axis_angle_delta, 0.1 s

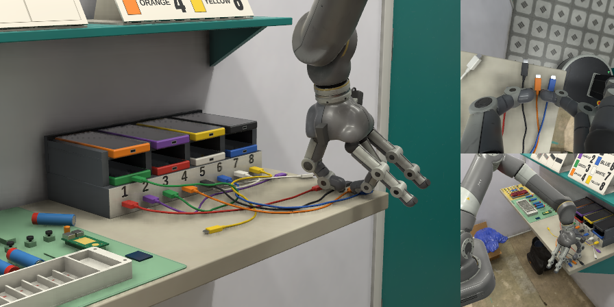R 556 35 6, 1 -29 -96, -98 -19 5, 9, tips 0 -18 158, 30 125 157, 0 15 159, -30 125 157. Camera -204 1061 352, 70 -68 -22, -70 -72 -1

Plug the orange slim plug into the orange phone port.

position: 0.0 -0.1 -0.1; rotation: -0.01 0.43 -0.90 0.1; gripper: 0.8; thumb: 0.0 0.2 0.1; index: 0.0 0.0 0.1; middle: 0.0 -0.2 0.1; ring: 0.0 0.0 0.0
